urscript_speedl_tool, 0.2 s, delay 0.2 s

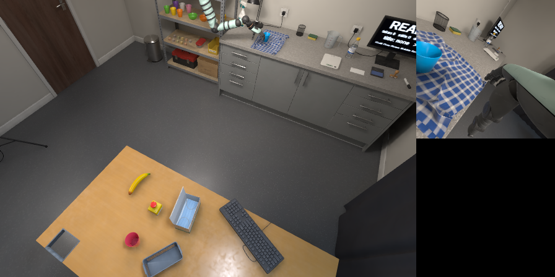R 515 1251 2216, 20 98 -6, 94 -21 -26, 96, tips 15 -12 123, 26 105 124, 5 106 125, -16 106 122, -39 99 105. Base. Camera 1442, 0 80 59, 100 0 0

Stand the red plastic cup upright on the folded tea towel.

speedl(in_tool([0.000, 0.000, 0.000, 0.00, 0.00, 0.00]), a=5)
rq_move(0)
set_thumb([0.000, 0.000, 0.000])
set_index([0.000, 0.000, 0.000])
set_middle([0.000, 0.000, 0.000])
set_ring([0.000, 0.000, 0.000])
set_little([0.000, 0.000, 0.000])
set_base([-0.037, -0.269, 0.01])
